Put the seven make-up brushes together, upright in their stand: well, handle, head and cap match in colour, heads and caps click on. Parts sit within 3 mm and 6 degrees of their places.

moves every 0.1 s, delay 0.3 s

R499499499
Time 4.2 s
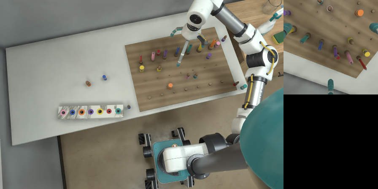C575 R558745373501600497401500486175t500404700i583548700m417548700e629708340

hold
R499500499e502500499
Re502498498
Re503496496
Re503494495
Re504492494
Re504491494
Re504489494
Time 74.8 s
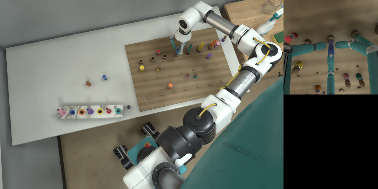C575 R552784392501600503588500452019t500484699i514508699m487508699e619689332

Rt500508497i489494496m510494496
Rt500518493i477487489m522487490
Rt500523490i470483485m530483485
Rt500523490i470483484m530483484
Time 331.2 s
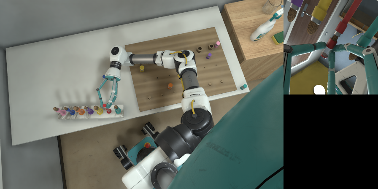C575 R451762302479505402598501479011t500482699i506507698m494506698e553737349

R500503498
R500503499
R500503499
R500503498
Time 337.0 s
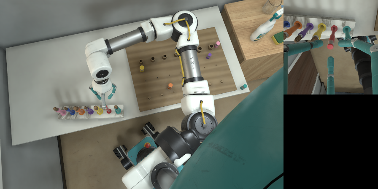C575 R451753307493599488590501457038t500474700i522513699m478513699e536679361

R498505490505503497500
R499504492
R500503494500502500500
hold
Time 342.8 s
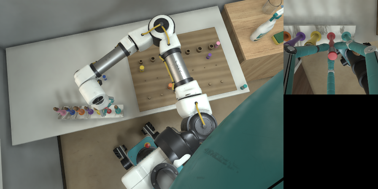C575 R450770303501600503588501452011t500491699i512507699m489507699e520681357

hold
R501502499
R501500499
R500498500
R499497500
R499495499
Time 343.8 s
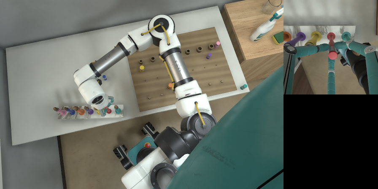C575 R450769303501600503588500452011t500491698i513507699m490507699e520681357

hold
hold
hold
Rt500510497i481491493
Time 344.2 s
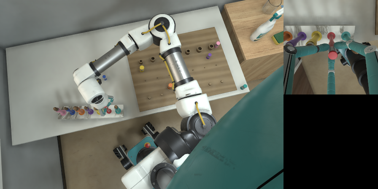C575 R450767303501600503588500452011t500491698i513507699m490507699e520680357

R499501499
R499502499
R499504499
R499503498
R499503498
hold
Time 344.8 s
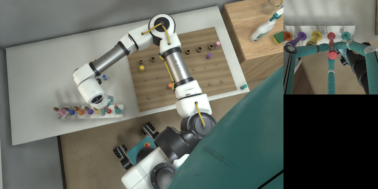C575 R450768303501600503588500452011t500490699i513507699m490507699e520680357

R500501499
R500501499
hold
hold
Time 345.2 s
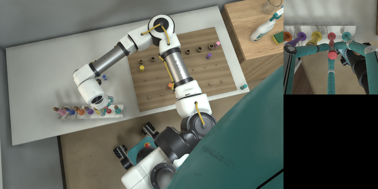C575 R450769303501600503588500452011t500490699i513507699m490507699e520681357

hold
Rt501508497i485493494m512494495
Rt500503499i495498498m504498499
Rt500499500i501500500m500501500
Rt500499500i501500500m499501500
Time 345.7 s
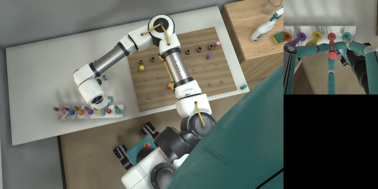C575 R450770303501600503588500452011t500490699i513507699m490507699e520681357

Rt500498500i501500500m499501500
Rt500498500i502501500m498501500
Rt500493500i505503500m495502500
Rt500487500i509506500m490505500
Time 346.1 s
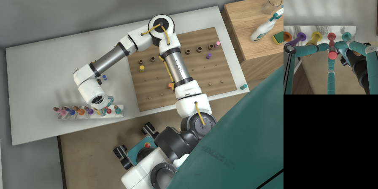C575 R450770303501600503588500452015t500489699i514508699m488508699e520681357

Ri507504500m492504500
Rt500493500i503502500m495502500
Rm498500500
hold
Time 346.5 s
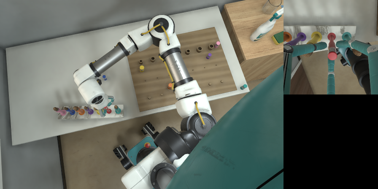C575 R450770303501600503588500452033t500478699i521512699m481512699e520681357

hold
R500496498e503495501
R500493498
R500490498
R499488498
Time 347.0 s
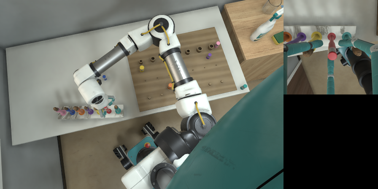C575 R450770303501600503588500452039t500474699i523513699m478513699e520681357

R499486498
R499484498
R500483498
R500483498
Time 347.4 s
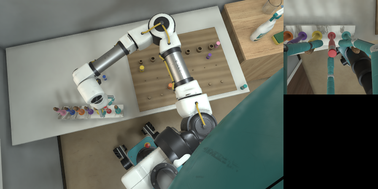C575 R449766303501600503588500452039t500474699i523513699m478513699e520678357

R500483498
R500484498
R499488498
hold
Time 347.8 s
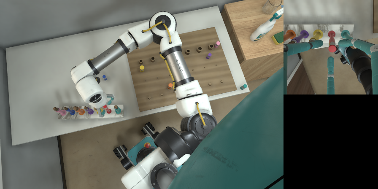C575 R449760303501600503588500452039t500474699i523513699m478513699e521675357

hold
R500499499
hold
R500498499
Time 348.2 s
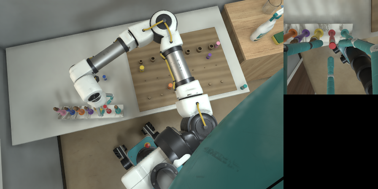C575 R449758303501600503588500452039t500474699i523513699m478513699e521674357

R499493502
R498488507
R497486518
R496488529
R493492543
R491495552t500499500i501501500m499501500
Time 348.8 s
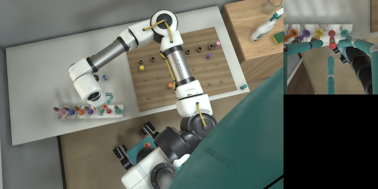C575 R449755305501600503588500452039t500474699i523513699m478513699e522673357

R491498557
R491499558
R490499559
R489501559e512503503
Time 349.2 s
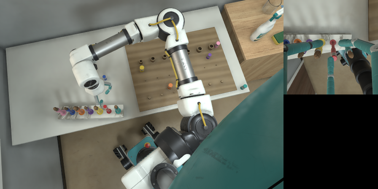C575 R447753320501600502588500452040t500474699i523513699m477513699e529674359

R489509557
R490520552
R492535540501500501500
R494547526
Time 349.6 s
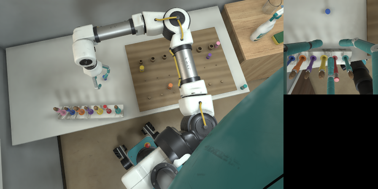C575 R444753340501600502588500452041t500473699i523514699m477514699e533675360

R498555513
R500557503
R500554499
R500546498
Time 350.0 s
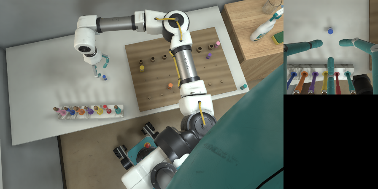C575 R442766354501600502588500452041t500473699i523514699m477514699e533683361

R500535498
R501525498
R501514498
hold
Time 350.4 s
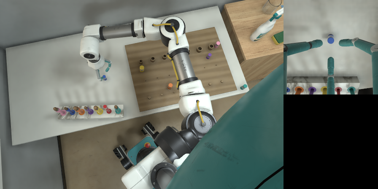C575 R442784355501600503588500452041t500473699i523514699m477514699e532692360

hold
hold
R500501499
R499503500e499500500
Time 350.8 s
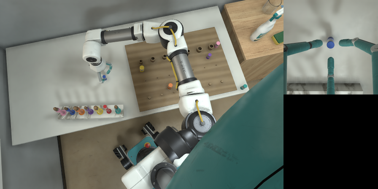C575 R442789355501600503588501452041t500473699i523514699m477514699e532693360

R499507500
R499509499
R500511499
R501511499
R500511499
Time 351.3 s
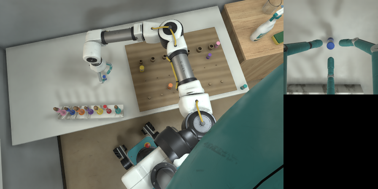C575 R442791355500600503588501452041t500473699i523514699m477514699e531694360

R500511499
R500512499
R501512499
R501512499
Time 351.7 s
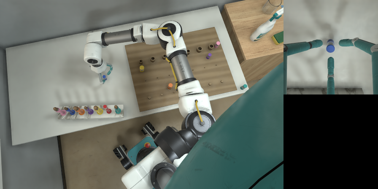C575 R442795355501600503588501452041t500473699i523514699m477514699e531696360

R500511499
R499509499500500500500
R499506499
R499503499
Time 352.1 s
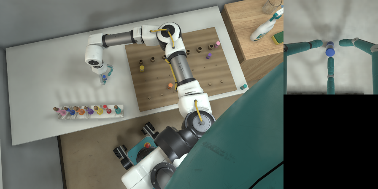C575 R442800355501600503588501452041t500473699i523514699m477514699e530698360

hold
hold
R500499498
hold
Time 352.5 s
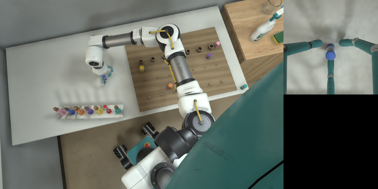C575 R442802355501600502588501452041t500473699i523514699m477514699e530699359

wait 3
R501499498
hold
Rt500502500i498499500m502499500
Rt500504500i496498500m504498500
hold
Rt500504500i496498500m503498500
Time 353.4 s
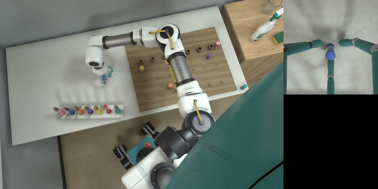C575 R442802355501600503588501452041t500473699i523514699m477514699e530699359

Rt500504500i496497500m503498500
Rt500504500i496497500m503498500
Rt500504500i496497500m503498500
Rt500504500i496498500m503498500
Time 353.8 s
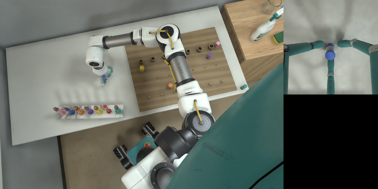C575 R442802355501600502588501452031t500478699i519511699m481511699e530699359

Rt500504500i496498500m503498500
Rt500504500i496498500m503498500
Rt500504500i496498500m503498500
Rt500504500i496498500m504498500
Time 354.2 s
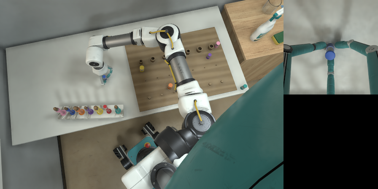C575 R442802355501600502588501452020t500484699i514508699m485509699e530699359

Rt500502499i496498498m503498499
Rt500505498i491495496m508495497
Rt500509496i486492494m513492494
Rt500510497i487492495m514493495
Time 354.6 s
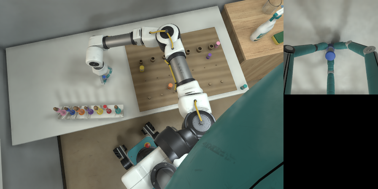C575 R442802355501600503588501452016t500486700i511507700m486508700e530699359

hold
Rt500509497m514493495
Ri488494495
hold
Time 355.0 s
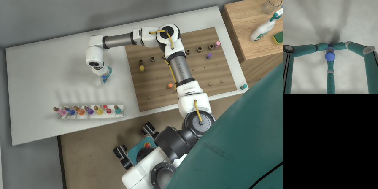C575 R442802355501600502588501452013t500487699i510505699m487507699e530699359

hold
R500497499
R500494499
R500490498
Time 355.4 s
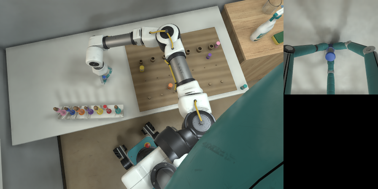C575 R442802355501600502588501452013t500488698i510506699m487508699e530699359

R500487498
R500484498
R500481499
R500479499
